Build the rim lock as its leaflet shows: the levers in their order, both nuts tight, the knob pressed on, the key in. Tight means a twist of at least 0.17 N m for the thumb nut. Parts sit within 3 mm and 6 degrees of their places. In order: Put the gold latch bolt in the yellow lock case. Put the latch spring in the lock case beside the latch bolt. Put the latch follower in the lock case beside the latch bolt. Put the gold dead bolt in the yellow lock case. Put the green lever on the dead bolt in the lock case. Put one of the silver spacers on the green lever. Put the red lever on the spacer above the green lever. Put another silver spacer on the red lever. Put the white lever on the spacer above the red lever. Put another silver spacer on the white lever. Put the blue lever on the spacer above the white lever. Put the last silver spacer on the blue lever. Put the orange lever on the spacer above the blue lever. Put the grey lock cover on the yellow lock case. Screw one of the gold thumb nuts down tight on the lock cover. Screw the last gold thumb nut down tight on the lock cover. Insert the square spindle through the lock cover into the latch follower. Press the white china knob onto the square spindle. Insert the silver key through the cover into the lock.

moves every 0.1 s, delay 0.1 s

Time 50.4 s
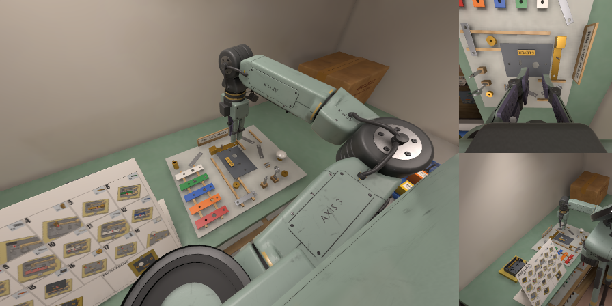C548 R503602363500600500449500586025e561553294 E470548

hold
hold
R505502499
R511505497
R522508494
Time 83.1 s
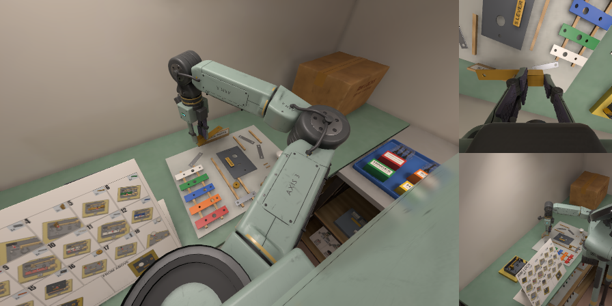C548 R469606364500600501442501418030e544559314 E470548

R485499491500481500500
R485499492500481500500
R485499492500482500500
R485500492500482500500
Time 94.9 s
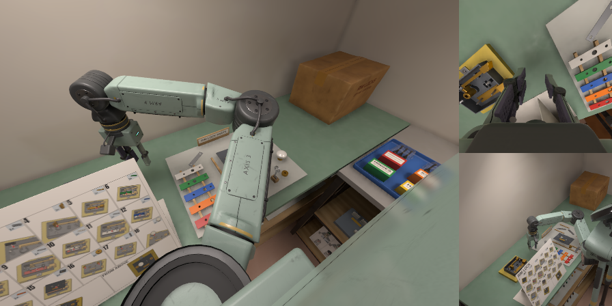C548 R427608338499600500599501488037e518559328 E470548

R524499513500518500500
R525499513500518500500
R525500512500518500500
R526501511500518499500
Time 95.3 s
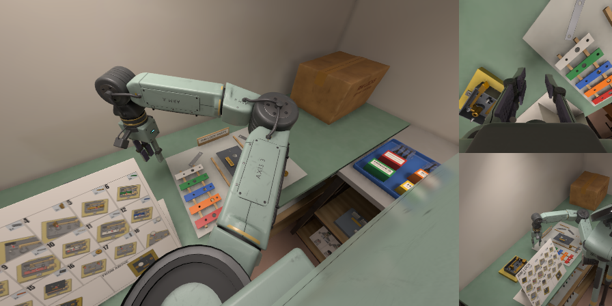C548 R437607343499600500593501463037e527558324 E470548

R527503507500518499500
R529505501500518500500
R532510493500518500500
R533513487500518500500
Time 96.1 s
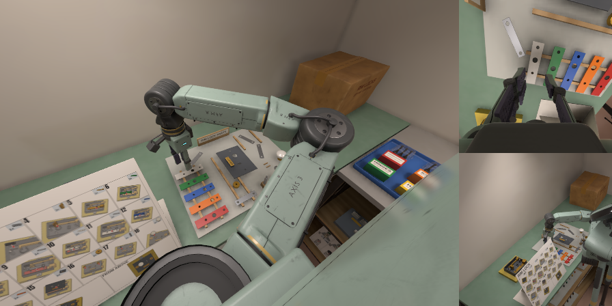C548 R464615338499600501562501422037e551561309 E470548

R521517489500511499500
R513517493500506499500
R505514497499502500500
R501510500
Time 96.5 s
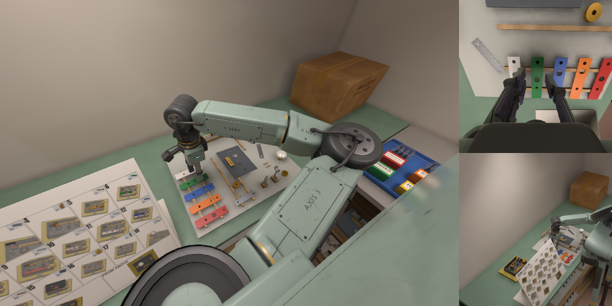C548 R471622334500600501551501414037e557564304 E470548

hold
R500501500
hold
hold
hold
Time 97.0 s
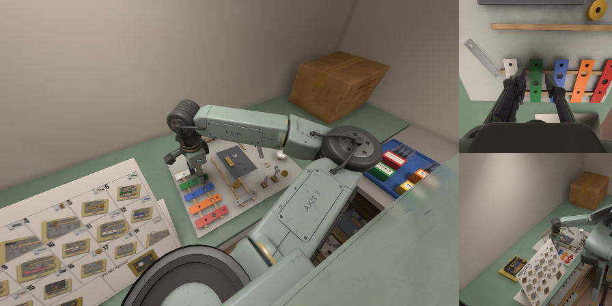C548 R471624334499600500551501414037e557564304 E470548

R500501500
R500502500
R500504500
R501506500500501499500
R501507499
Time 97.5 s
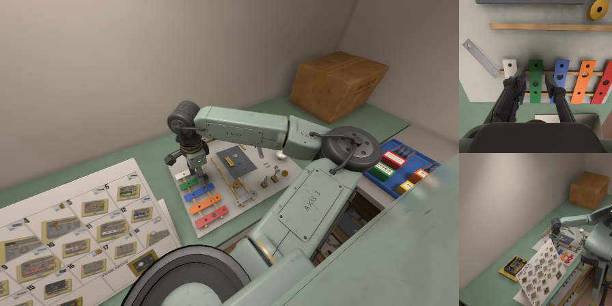C548 R472626334500600500550500414037e557565304 E470548

R500506499
R499505499
R500503500
hold
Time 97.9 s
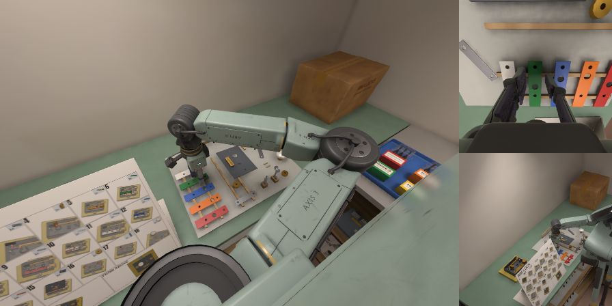C548 R472628334500600500550500413037e557566304 E470548

R500500500
hold
hold
R500500500500500500483
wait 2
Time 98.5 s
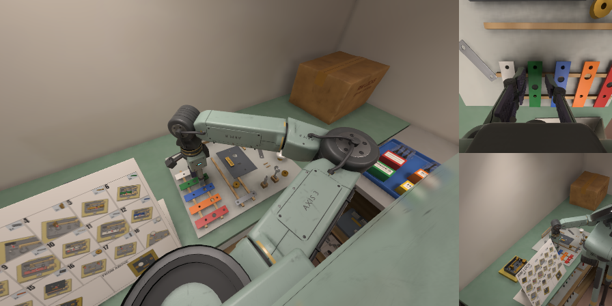C548 R472628334500600500550500413032e557566304 E470548

hold
hold
hold
hold
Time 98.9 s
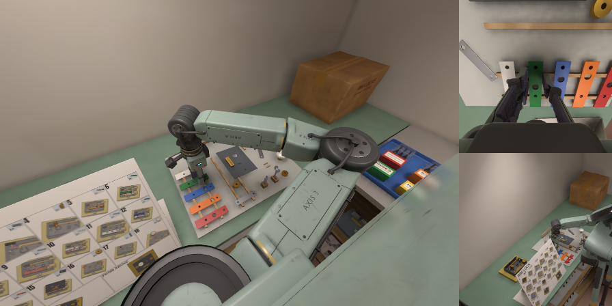C548 R472628334500600500550500413026e557566304 E470548

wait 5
R500499500
R500497500
R500494500
R500491500
R500490500
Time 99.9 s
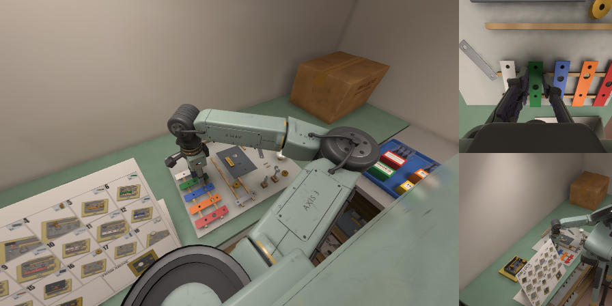C548 R472626334500600500550500413026e557564304 E470548

R500490500
R500493500
R500496500
R500498501
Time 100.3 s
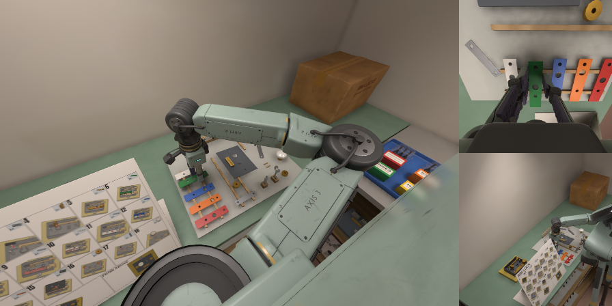C548 R472623334500600500550500413026e557563304 E470548

hold
hold
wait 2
R495497502
R489494505
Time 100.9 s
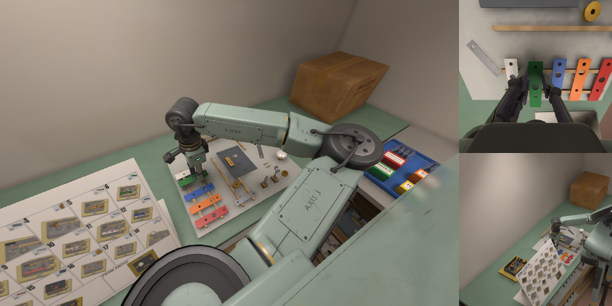C548 R471622334500600500550500413026e556563304 E470548

R480489512
R472485517
R467481521
R464481520
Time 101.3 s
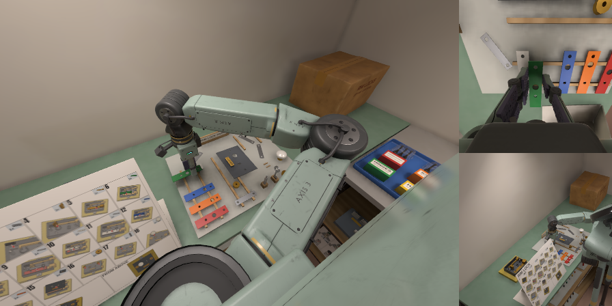C548 R462617339500600500550500413026e546559313 E470548

R463484514500500500500
R459488506
R456493495499500500500
R454497485499500499500
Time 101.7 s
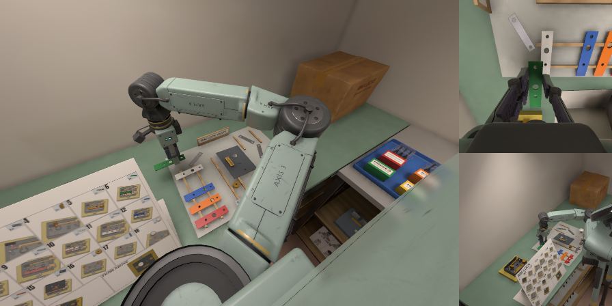C548 R446611344501600499550499413026e531556322 E470548

R453499479499499499500
R453499478499499500500
R452499477498500500500
R454499478498500500500
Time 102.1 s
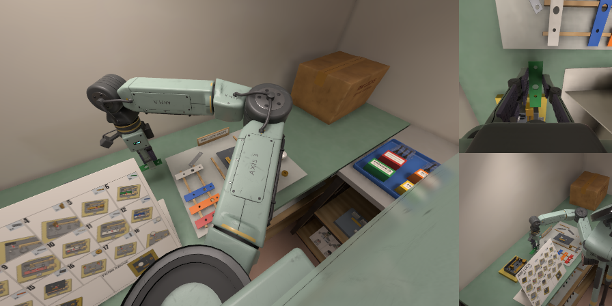C548 R426611336502600497551496414026e512553328 E470548

R454500477498500500500
R454500478498500500500
R452500477498500499500
R454501479498499499500
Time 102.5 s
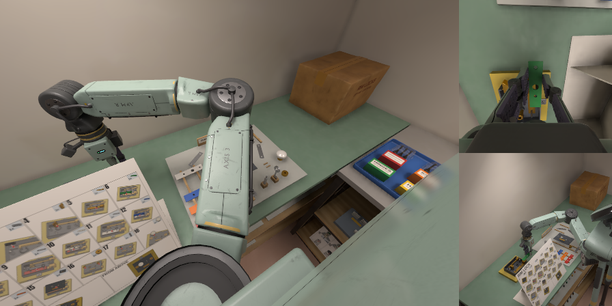C548 R407611326504600494550493414026e492553331 E470548

R459503481
R467506484499500501500
R475509488
R482511492
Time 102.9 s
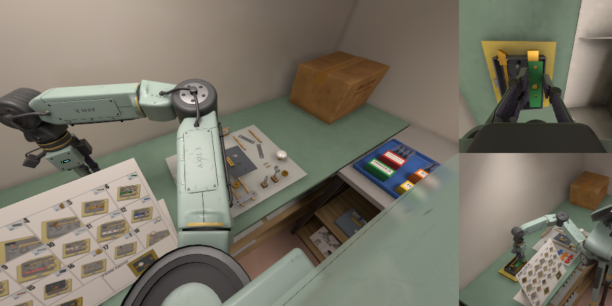C548 R391612319505600492551491414026e477554330 E470548

R489510495
R494507496500500500500
R497503498
hold
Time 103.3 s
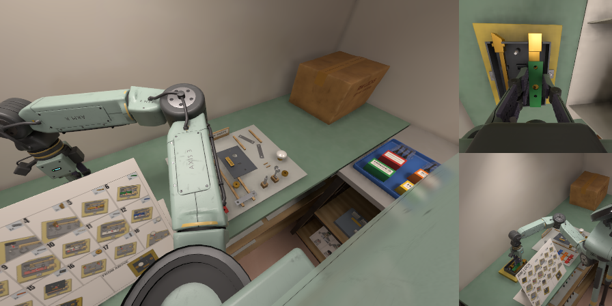C548 R387616316505600492551491414026e474556330 E470548

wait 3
R500500500
R500501500
R500503500
R500504500
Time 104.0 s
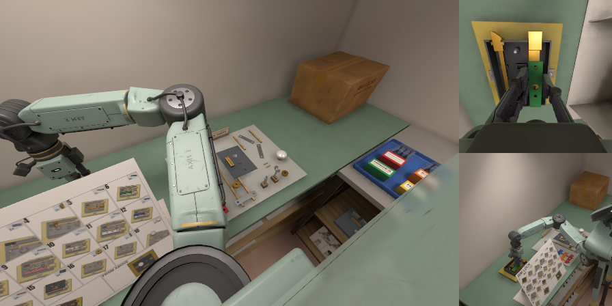C548 R387616317505600492551491414026e474556330 E470548

R500505500
R499505500
hold
R500502499
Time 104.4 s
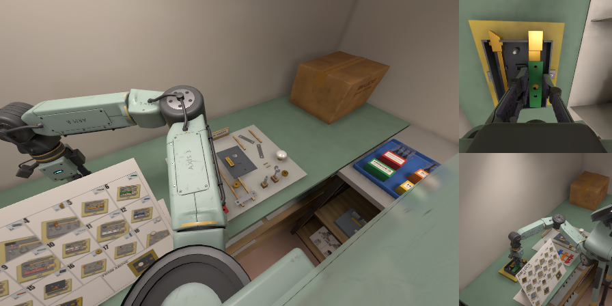C548 R386618317505600492551491414026e473557330 E470548

hold
hold
hold
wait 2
R500500500500500500515
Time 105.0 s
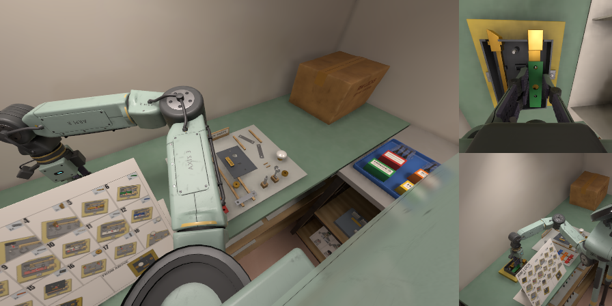C548 R386619316504600492551491414026e474557330 E470548

R500500500500500500504
hold
hold
hold
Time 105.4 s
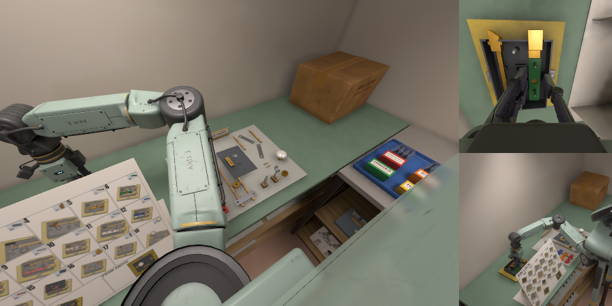C548 R386619316504600492551491414030e474557330 E470548

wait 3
R501497501
R502493501
R506486504
R512482507500499500500
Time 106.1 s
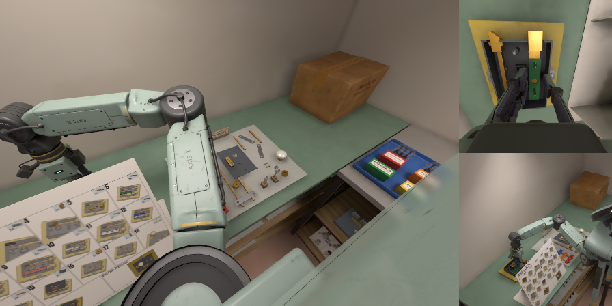C548 R387617317505600492551491414030e475556330 E470548

R523483514500497501500
R533488519500494501500
R542494524501492501500
R546499525501490501500
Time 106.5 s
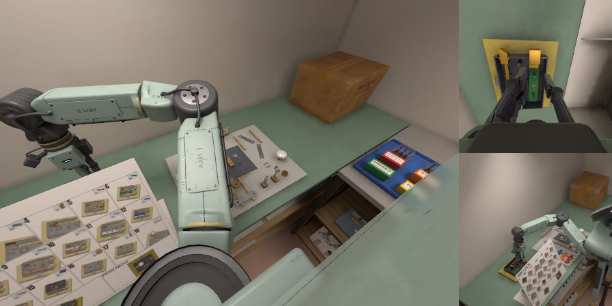C548 R398611323504600493556492417030e488554331 E470548

R546501526501490501500
R545501527501490501500
R545501527501489501500
R545501527501489501500
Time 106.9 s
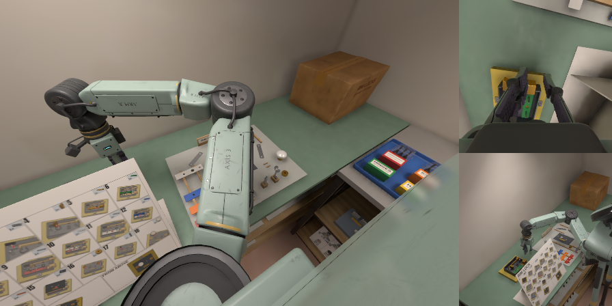C548 R417611334502600495567495426030e508556330 E470548

R546502527502489501500
R546502526502490501500
R547502527502490501500
R546503527502490500500
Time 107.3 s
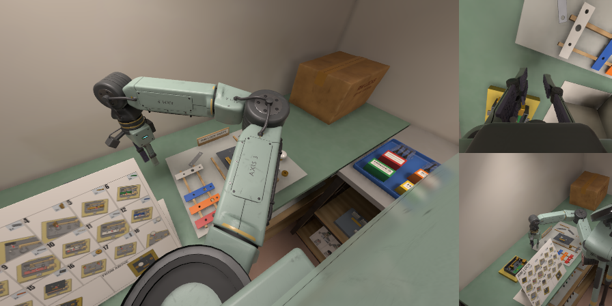C548 R436612345500600498578498437030e525559325 E470548

R545506526501490500500
R540510523501491500500
R537517521501492500500
R532523517501494500500
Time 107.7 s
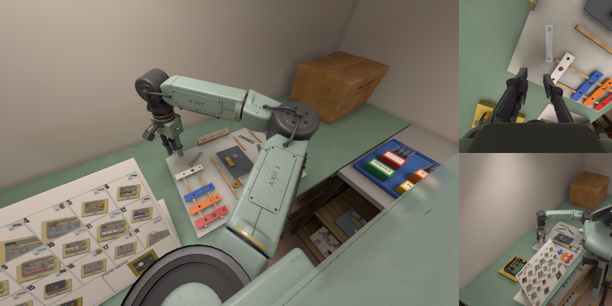C548 R454615355499600500586500449030e538564320 E470548

R526525513501496500500
R519523509501497500500
R510517505
R504511502
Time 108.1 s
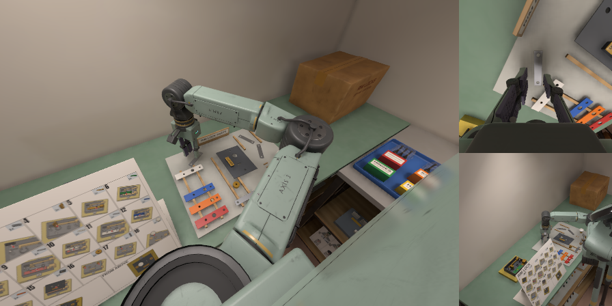C548 R464624360499600500589501454030e543569317 E470548

hold
hold
hold
hold
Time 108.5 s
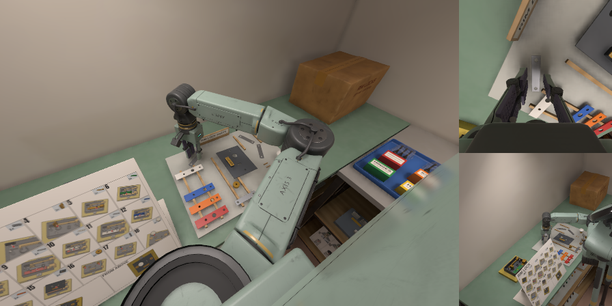C548 R464626361499600501589501454030e544569317 E470548

hold
R500501500
R500503500
R500505499499500499500
R500506499
R500506499
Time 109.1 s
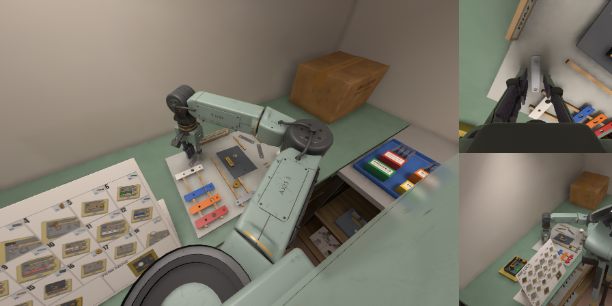C548 R464628360500600500589500454030e543570317 E470548

R500507500
R500505500
R500503500500500499500
hold
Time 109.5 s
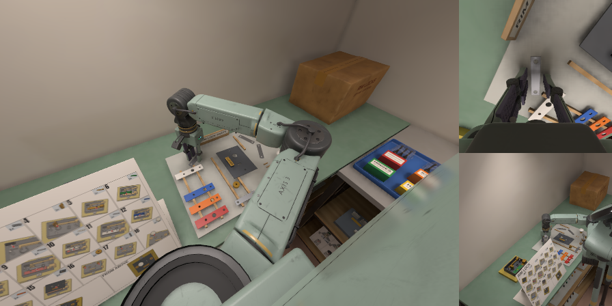C548 R464630360501600500589499454030e543571317 E470548

hold
hold
R500502499500500500482
hold
hold
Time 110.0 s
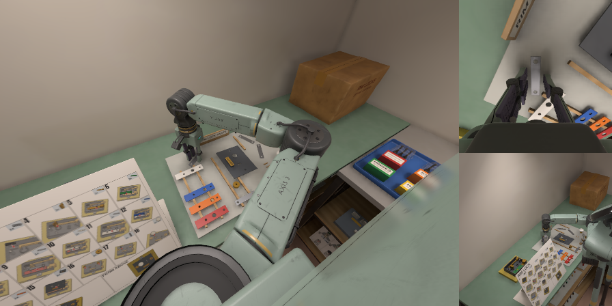C548 R464630360500600500589500454027e543571317 E470548

hold
R501501500
hold
hold
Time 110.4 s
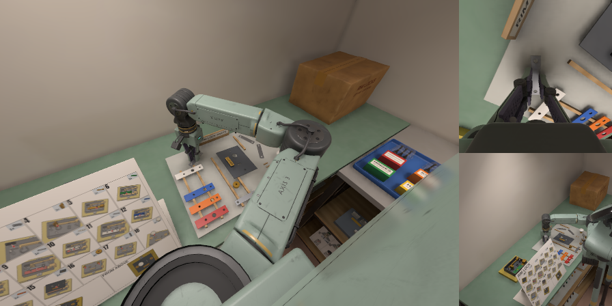C548 R464630360501600500589499454012e543571317 E470548

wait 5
R501502500500500500512
hold
hold
hold
hold
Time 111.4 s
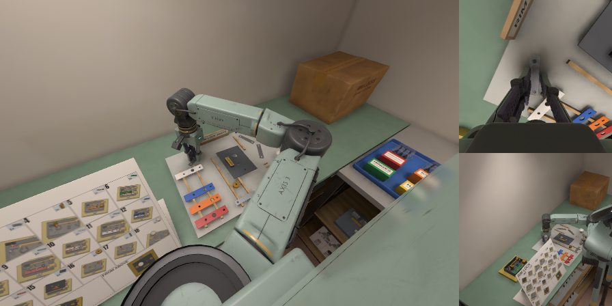C548 R464630360501600500589499454024e543571317 E470548

hold
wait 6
R499501500500500500503
R499501500500500500503
R499501500500500500497
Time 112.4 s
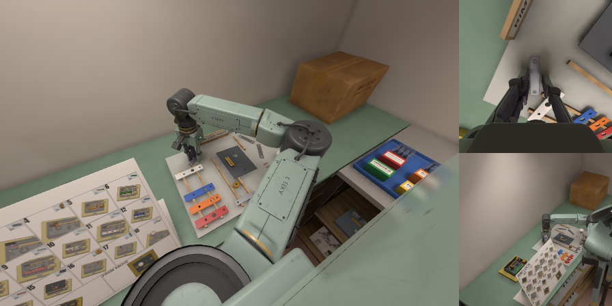C548 R464630360501600500589499454026e543571317 E470548

hold
hold
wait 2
R500501500
R500501500500500500496
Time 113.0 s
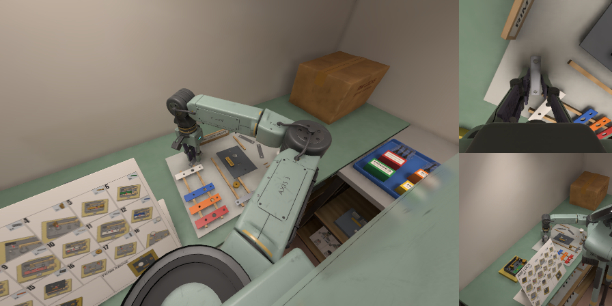C548 R464630360500600500589500454021e543571317 E470548

hold
hold
hold
hold
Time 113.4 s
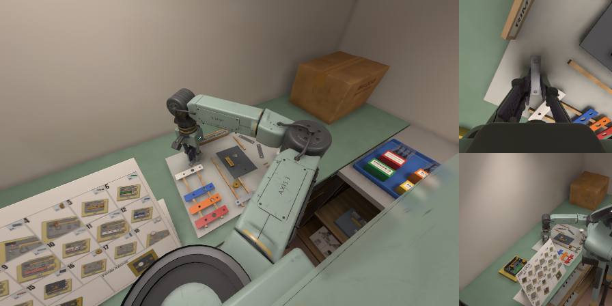C548 R464630360500600500589500454017e543571317 E470548

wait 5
R500502500500500499503
hold
R501502500500500500500
hold
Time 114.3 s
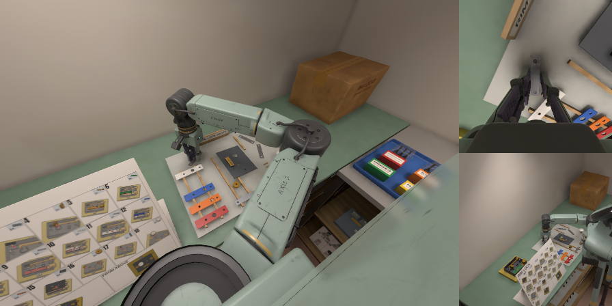C548 R464630360501600500589499454020e543571317 E470548

hold
hold
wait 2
R498501501
R496501503
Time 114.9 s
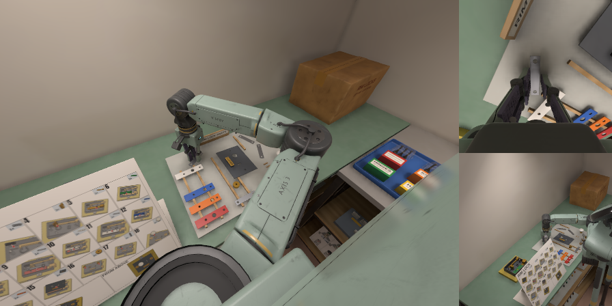C548 R464630360501600500589499454020e543571317 E470548

R493501504
R490502505500498500500
R488503506500495500500
R487503507500492500500
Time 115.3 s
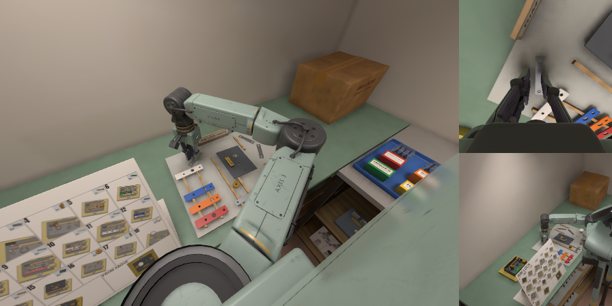C548 R461630362501600499590498457020e539571320 E470548

R485503507501489501500
R485503506501488501500
R485503505500487501500
R487502504500487501500
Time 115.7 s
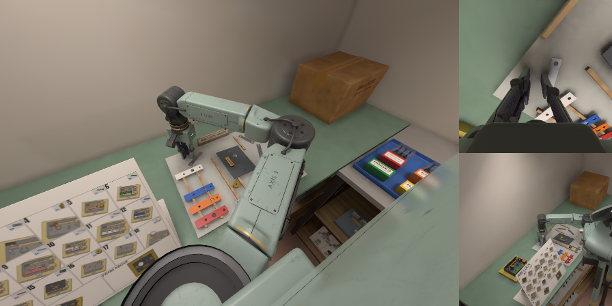C548 R455630364501600500596498472019e535571323 E470548

R486501503500487501500
R486500503500487500500
R485500502500486500500
R486500501500486500500
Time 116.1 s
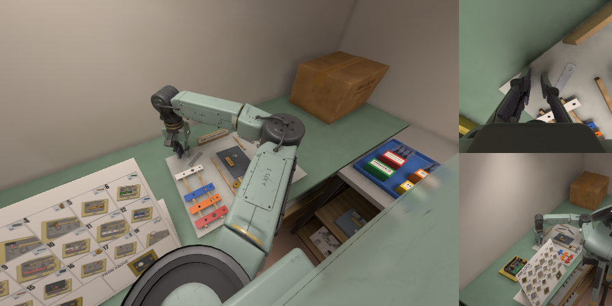C548 R450630365501600500600499491020e530571325 E470548

R486501500500487500500
R487501500500487500500
R487501499500487500500
R488501498500489501500
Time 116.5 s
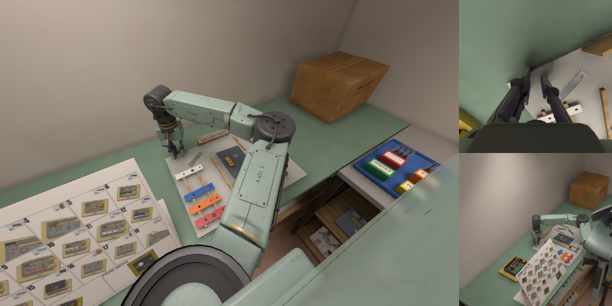C548 R444630365501600500600499510020e525571327 E470548

R490501498500492501500
R493500499500494500500
hold
hold
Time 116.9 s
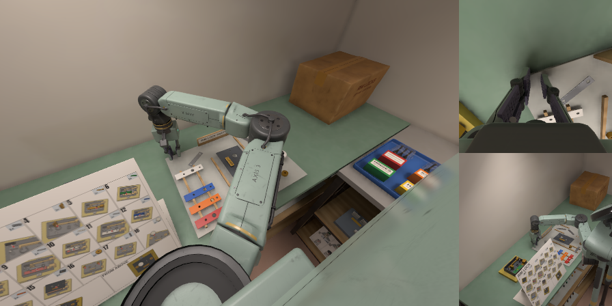C548 R441630365501600500598499519020e523571328 E470548

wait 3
R501499500
R503497500
R506494499500503500500
R510493498500506500504
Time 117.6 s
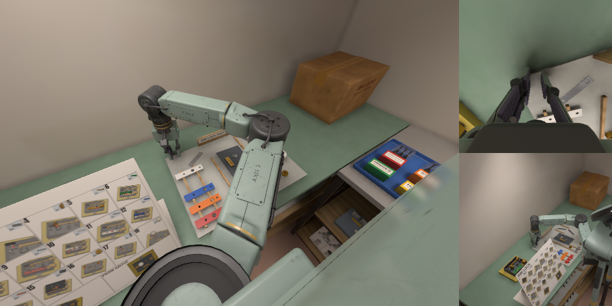C548 R442629365501600500598499518020e525571327 E470548

R513495497500511500500
R516497496500514500500
R518499496500517500500
R519500497500518500500
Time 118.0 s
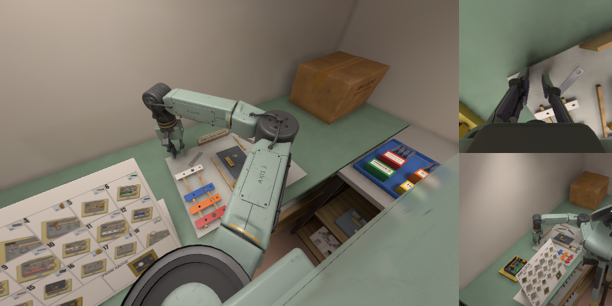C548 R448627363501600500600499502024e530570325 E470548

R519501497500518500500
R519500497500517500500
R518500496500518500504
R518500496500518500500
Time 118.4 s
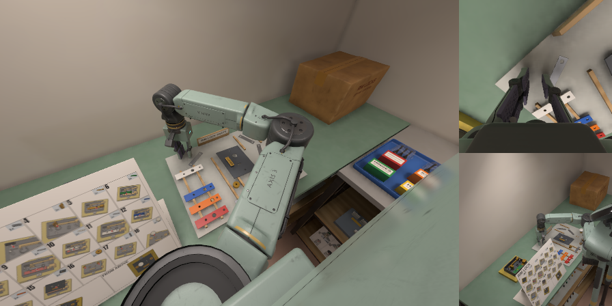C548 R456627362501600500597499476024e537569321 E470548

R517501496500516500500e513503492
R515502497500513500500
R510504498500508500500
R506506499500504500500
